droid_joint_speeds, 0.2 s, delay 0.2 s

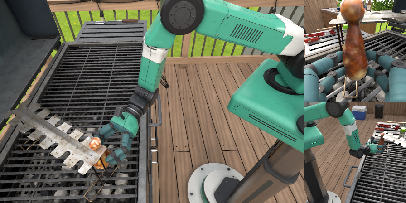R joints -43 66 103 118 70 -80, 349 555 164, -20 95 -26, 98 20 0, 36, tips 18 -26 146, 18 26 146, -18 26 146, -18 -26 146. Torso joints 905. Camera 52 640 686, 48 -49 -73, -72 -69 -1

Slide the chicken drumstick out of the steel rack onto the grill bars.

[0.13, -0.05, 0.15, -0.10, 0.07, -0.08, 0.85, 0.000, 0.000, 0.000, 0.000, 0.000, 0.000, 0.000, 0.000, 0.000, 0.000, 0.000, 0.000, 0.000]
